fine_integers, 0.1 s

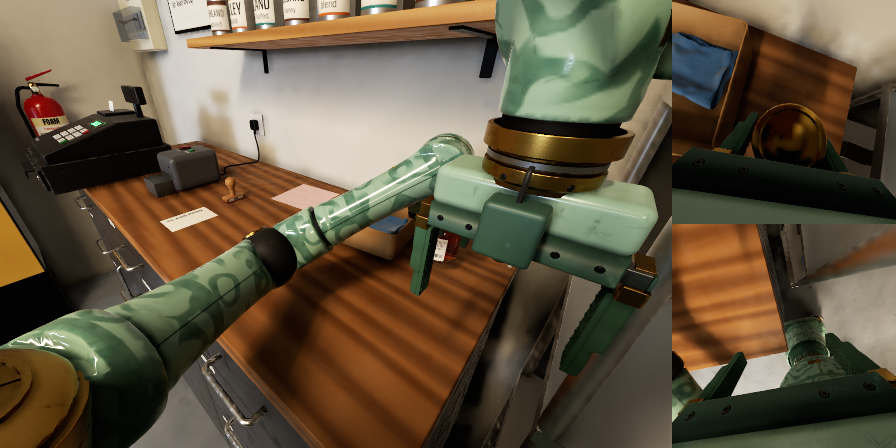R 405 80 1089, 0 0 -100, 0 -100 0, 110. L 697 222 975, 55 7 -83, 13 -99 0, 69. Camera 193 61 1270, 65 58 -49, 67 -75 0
40516,8018,108945,-31400,35,15,11000,69710,22159,97540,-29661,-1877,-9000,6945

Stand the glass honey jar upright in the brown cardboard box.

40463,8011,108953,-31397,33,9,11000,69756,22380,101538,-29640,-1884,-9048,5906
